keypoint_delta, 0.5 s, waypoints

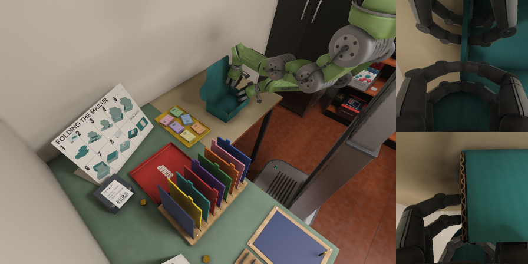R 266 864 1066, -55 67 49, -66 0 -75, 6, tips 19 -7 127, 18 16 128, -18 14 128, -18 -7 128. L 224 815 1096, 2 98 18, -64 15 -75, 0, tips 19 7 131, 18 -7 131, -18 -6 131, -18 6 131. Base. Camera 1680, 0 76 65, 100 0 0

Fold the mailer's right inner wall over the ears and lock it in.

R500500500497499496503499503t500502499i500499500m500481487r500516488 L501514497497501499503499505t500481485i500527477m500529475r500471474 B500500500
